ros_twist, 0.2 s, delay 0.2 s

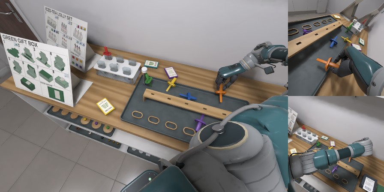R 235 -627 952, -14 13 -98, 67 74 0, 6, tips 15 30 125, 16 58 126, 7 44 67, -10 40 59, -21 40 54. Base. Head -34 54. Camera 111 -49 1482, 48 -32 -82, -57 -82 0

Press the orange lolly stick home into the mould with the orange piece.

twist: {linear: {x: -0.002, y: -0.001, z: -0.001}, angular: {x: 0.00, y: 0.00, z: 0.00}}
gripper: {position: 0.000}
thumb: {thumb_x: 0.000, thumb_y: 0.000, thumb_z: 0.000}
index: {index_x: 0.000, index_y: 0.000, index_z: 0.000}
middle: {middle_x: 0.000, middle_y: 0.006, middle_z: -0.007}
ring: {ring_x: 0.000, ring_y: 0.000, ring_z: 0.000}
little: {little_x: 0.000, little_y: 0.000, little_z: 0.000}
cmd_vel: {linear: {x: 0.000, y: 0.000}, angular: {z: 0.00}}
head: {pan: 0.00, tilt: 0.00}
